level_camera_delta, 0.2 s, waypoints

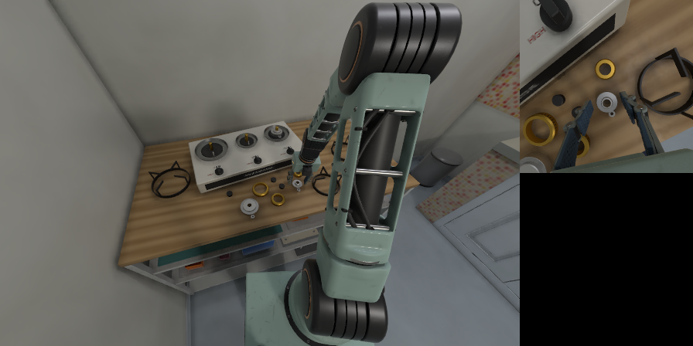R 176 624 499, 0 98 18, 100 0 1, 62. Camera 1513, 0 75 66, 100 0 0

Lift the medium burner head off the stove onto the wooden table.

R499461502
